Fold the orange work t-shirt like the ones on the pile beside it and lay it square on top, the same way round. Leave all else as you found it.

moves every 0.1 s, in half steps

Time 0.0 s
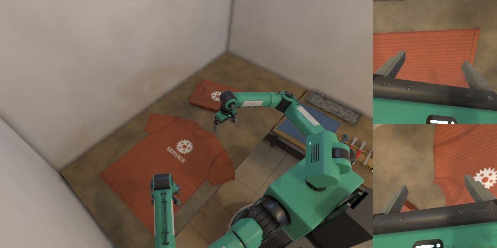C551 R548763452500600500417500443110e633738475 L470776348500600500418500443110e483747260

R504498499 L504498499
R509492508502500501500 L505484503
R516482518503500503500e523466508 L509464508502498501500
R525472530506500505500e539442512 L512446513
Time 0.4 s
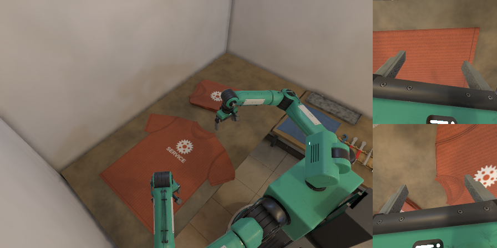C551 R550761454499600502417500444110e635735476 L471772350500600501418500443110e483741260

R532464537506500505500e549434511 L515436516503498503500
R535462540506500505500e554428507 L516426520503498503500
R536460546508500506500e553430503 L517422522505498503500
R539456549510500505500e555446503 L517416524505498503500
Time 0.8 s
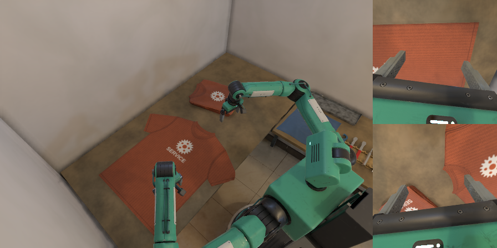C551 R557753464495600507418500443110e647720478 L474756354497600503419500442110e485719261

R542454550510500505500e553466503 L520412525505496503500
R542452550508500506500 L520408525
R544452552509500508500 L520408525503498503500
R543452554510500507500 L519406528505496503500
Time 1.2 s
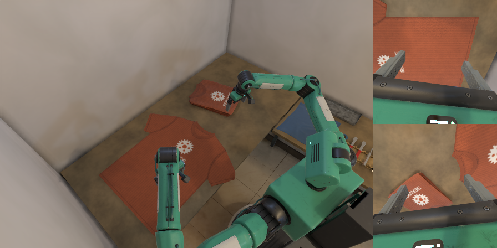C551 R566743476490598514418499443110e659714479 L478737360495600505420499440110e489700265

R542452552510500505500 L518408526505496503500
R542454550510500505500 L518412526505498503500
R539458549510500505500 L517416524505498503500
R536460546508500506500 L517420522503498503500
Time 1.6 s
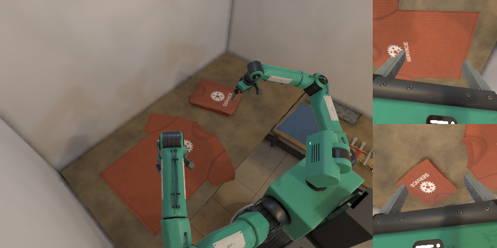C551 R574733487486597521418500443110e668712479 L481718366493599509422500438110e494686270

R535462540508500506500 L516428520503498503500
R529466535507500504500 L515438516502498501500
R526470532505502503500 L513444515502498501500
R518480520503502503500 L509462510502498501500
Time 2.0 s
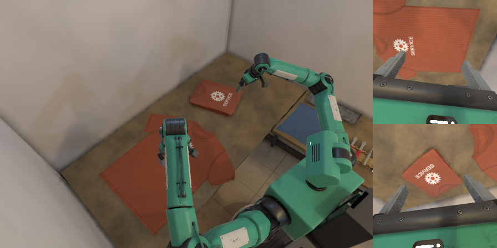C551 R579727494483595525417500444110e674710478 L483705370492599510423500437110e499677275

R509492508502500501500 L505484503
hold
hold
R501498498
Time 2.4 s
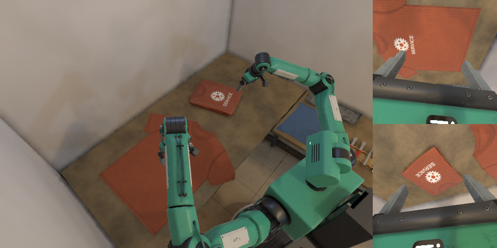C551 R579726495482595525418500443110e675710478 L483704370492599511423500436110e500676275

hold
hold
R505496496 L505496496
hold
hold
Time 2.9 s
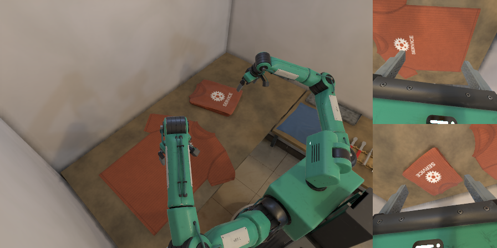C551 R580726495482595526418500443110e675710478 L484704370491599511423500436110e500676275

hold
R501500498
R493502490498506501500 L491504492500506500500
R484504480498510501496 L478512483498512501496
R475504472498514501500 L467518478498514501500
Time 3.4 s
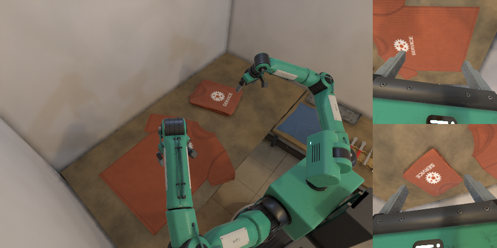C551 R578727493483595525415499447108e673710478 L482705368492599510420500440109e498678274

R473506470496516501497 L465522479498516501495
R474510468496516501500 L464524477498518501500
R475512470494518500497 L464526475498518501500e474540491
R472514467494520500500e465490496 L461526474498520501500
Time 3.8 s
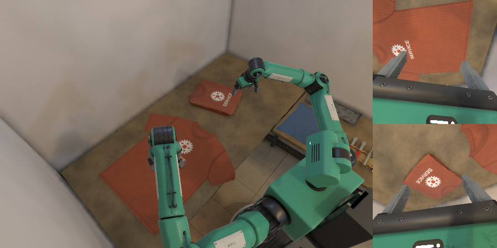C551 R572729486486596524409498458102e666709478 L473711364493599510413499451104e494686271

R469516465496520501497e469482492 L457530475498522501495
R469518465496520501500e467488493 L459534474498522501500
R469520465494522502497e461498495 L461538474496524501497
R469524465494524502500e459504495 L459542473496526501500
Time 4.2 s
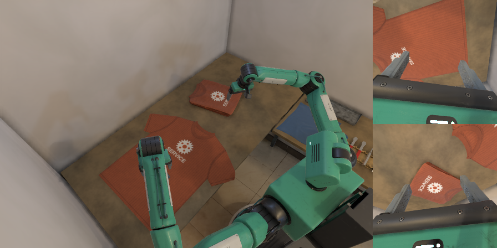C551 R564733479490597523404496473096e659706476 L464719358495599509406498467096e490695268

R467528466494524502497e457506496 L459544473498526501497
R467532466492524502500 L459546473498526501500
R469534465492524500497 L461548474496526501496
R472538467492526500500 L464550477496526501500
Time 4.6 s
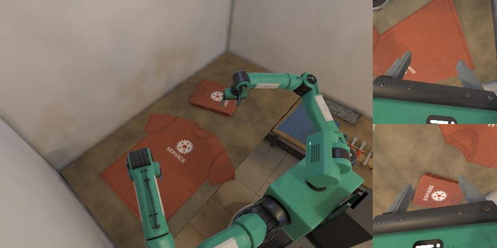C551 R557740471493598519400495492090e650708475 L454729352497600508401498486089e486706265

R474538468494526502496 L467552478496528501497
R475542470494526502500 L466554477496528501500
R475544470494526502497 L468556476496528501497
R477546471492526502500 L470558477498528501500
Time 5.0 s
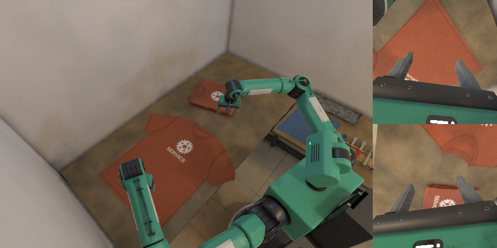C551 R550750465496599516401494512083e643711474 L446742347498600506400498508083e484715263

R480550475492526502497 L473560479498528501496
R481550478492528500500 L474560481496528501500
R481550478494528500496 L476560482496530501497
R484550480494526502500 L479562485496530501500
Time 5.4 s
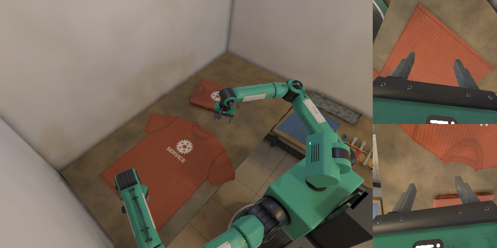C551 R545761459499599510406495533076e637717474 L440755343500600504404498529076e483725261

R488550481494524502497 L482562487498528501497
R491552484492526502500 L486562487498526501500
R492552488492526502497 L490562486496526501497
R493552490494524500500 L491560490497526503500
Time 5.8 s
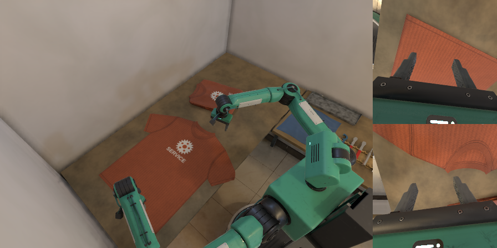C551 R543773456499600506414497551070e634723474 L436770340500600502413499549070e483732260

R493550492494524500497 L493558492498526501497
R498548492494524502500 L496556493498526501500
R501548496494522502500 L498556492498524501500
R503548497496514501500 L499552496498518501500
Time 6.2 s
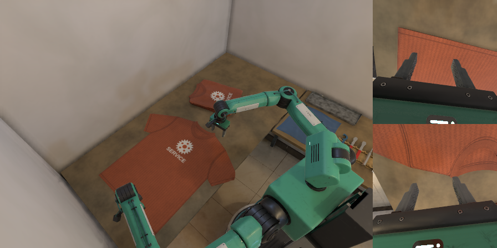C551 R541784455500600501424499565067e633730474 L434783339500600501424500565067e483738260

R501548498498508501500e498522501 L501552496498510501500
R502548499 L501554496
R502550499 L501552498501502502503
R504548499 L503548497
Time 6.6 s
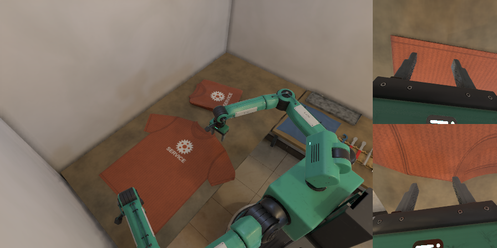C551 R541795454500600500427500568067e632735475 L433795339500600499427500568070e483739260

R504546499 L504546499500500500496
R504544499 L504542499
R500536500 L503534497
R500522500 L503520497
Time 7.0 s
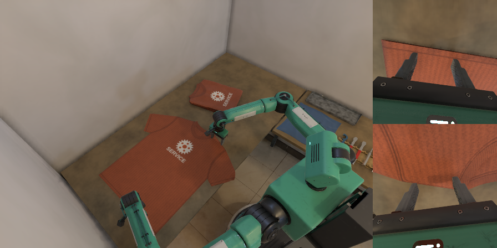C551 R541805454500600500427500568067e632740474 L433805339500600499427501568066e482736261

L503504497
Le498506499
hold
hold
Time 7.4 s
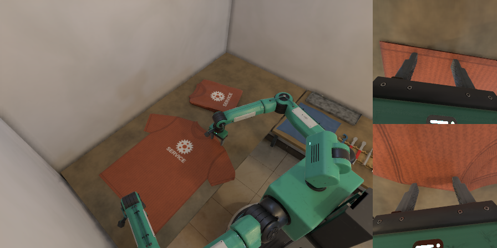C551 R541806454500600500427500568067e632741474 L433806338500600499427501568066e482738260

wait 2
R504498499
hold
R502500499 L503500497
R502504499 L504504499
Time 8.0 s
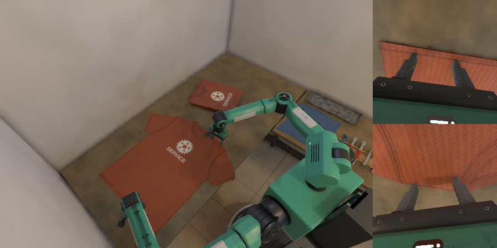C551 R541806454500600500427500568067e632741474 L433806339500600499427501568066e482738260

R501508498 L502506499
R501510498 L501508498
R501510498 L501508498
R501510498 L503510497
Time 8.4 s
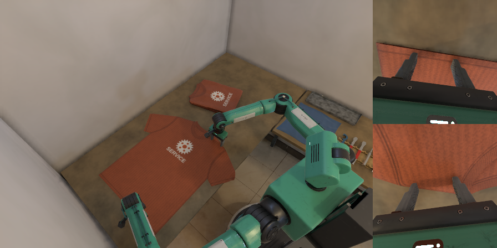C551 R541808454500600500427500568067e632742474 L433808339500600499427501568066e482736261

R500510500 L503508497
R500510500 L501506498
R501506498 L501502498
hold
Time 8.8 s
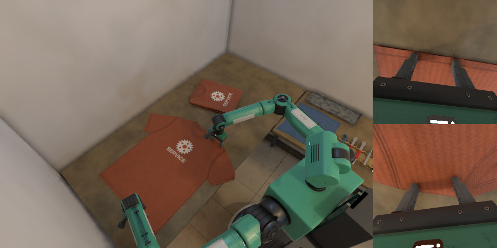C551 R541811454500600500427500568067e631743474 L433810339500600499427501568066e482735262

R504498499501502502497 L504498499
R502498499500502500509
R502498499500500500500
R502498499
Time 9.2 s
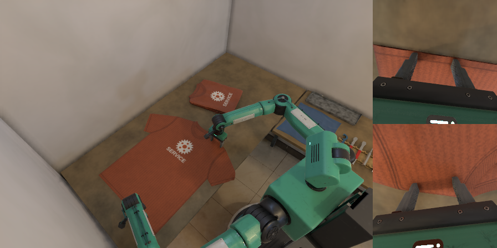C551 R540811454500600500427500568066e631743474 L433811339500600499427501568066e482735262

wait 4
R502498501
hold
hold
hold
R502500499 L503498497
L503500497
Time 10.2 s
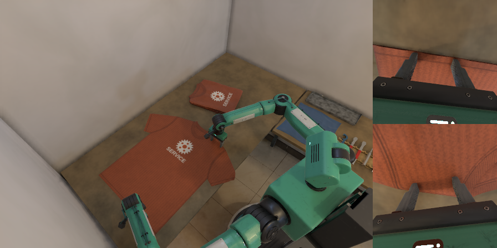C551 R541811454500600500427500568066e631744474 L433811339500600499427501568066e482735262

R502500499
hold
R502500499500500500493 L504498499500500500492
hold
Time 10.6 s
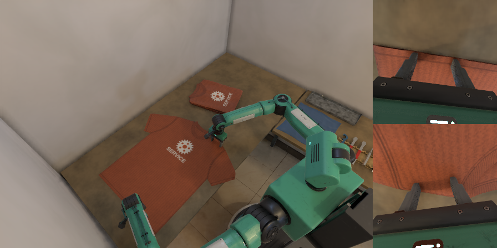C551 R540811454500600500427500568059e631744474 L433811339500600500427500568066e482735262

hold
hold
hold
hold
R502498499500500500504
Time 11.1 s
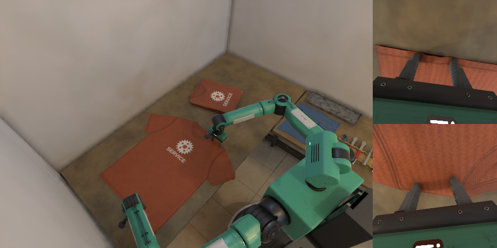C551 R540811454500600500427500568059e631744474 L433811339500600500427500568058e482735262

hold
R502498499500500500490 L503498497500500500495
hold
hold
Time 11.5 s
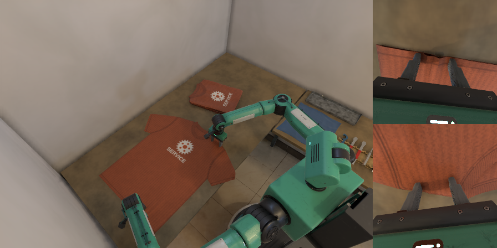C551 R540811454500600500427500568053e631744474 L433811339500600500427500568053e482735262

hold
R504498499500500500494 L503498497500500500493
hold
hold
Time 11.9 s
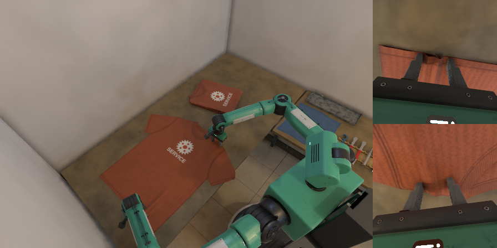C551 R541811454500600500427500568047e631744474 L433811339500600500427500568046e482735262

hold
R502500499500500500494 L503500497500500500494
hold
hold
R502498499
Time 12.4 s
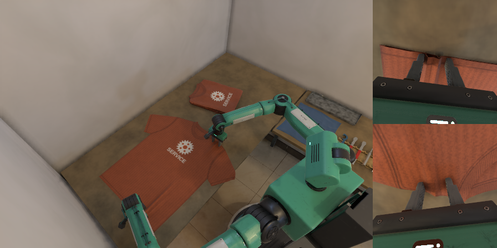C551 R541811454500600500427500568041e631744474 L433811339500600500427500568041e482735262

R502498499500500500494 L503498497500500500494
hold
hold
hold
R502498499501500502494 L504498499500500500494
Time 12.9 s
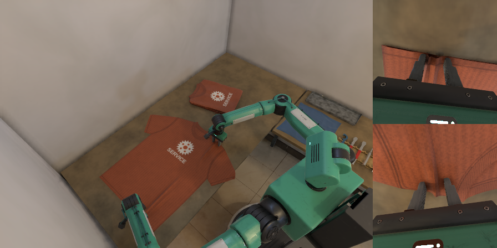C551 R541811454500600500427500568035e631744474 L433811339500600500427500568035e482735262

hold
hold
hold
R502500499500500500494 L503498497500500500493
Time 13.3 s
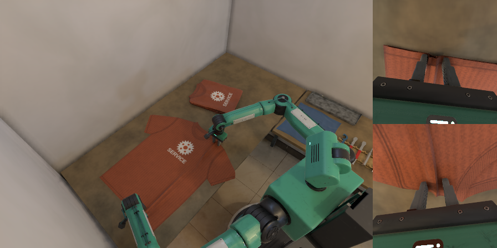C551 R540811454499600500427499568024e631744474 L433811339500600500427500568022e482735262

hold
hold
hold
R502498499500500500493 L503500497501500502494
hold
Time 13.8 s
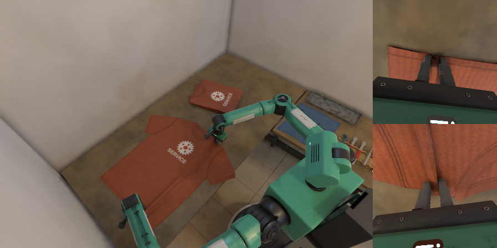C551 R540811454500600500427499568017e631744474 L433811339500600500427500568017e482736261

hold
hold
R504498499500500500494 L504498499500500500494
hold
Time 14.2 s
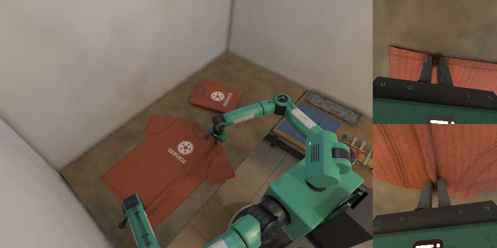C551 R540811454500600500427500568011e631744474 L433811339500600500427500568011e482736261

hold
R502500499500500500497 L503498497500500500496
R502500499500500500497
hold
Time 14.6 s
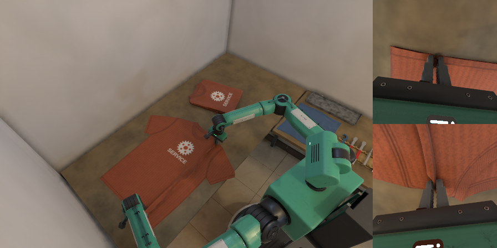C551 R540811454500600500427500568007e631744474 L433811339500600500427500569007e482736261

R502498499500500500495
hold
hold
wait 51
R502488501 L501488498
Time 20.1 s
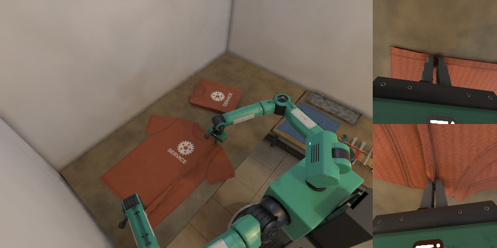C551 R540811454500600500427500568004e631744474 L433811339500600500427500569007e482736261

R501478504 L499478498
R500468506 L496468501
R500466506 L497464503
R496462509501500502500 L495458504
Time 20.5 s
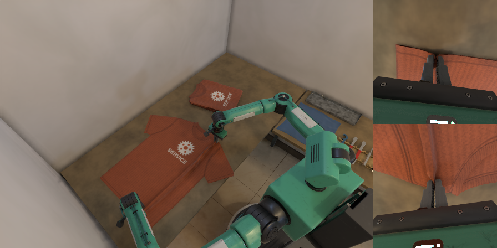C551 R540805455500600500427500568004e631741474 L432805339500600500427500568007e482735261

R495460510 L493458504501500502500
R493458510503500503500 L492456507503500503500
R491458513506500505500 L490456509504500505500
R489458514506500505500 L487458512504500505500
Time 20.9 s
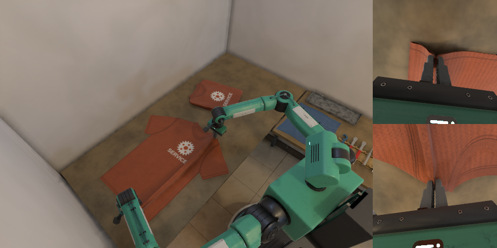C551 R538796458497600502427497568004e631736474 L429797341498600502427497568007e482732262

R487462514503500503500 L487460514504500505500
R486466517503500503500 L487464514503500503500
R486468517504500505500 L487468514503500503500
R487472514504500505500 L487472514503500503500
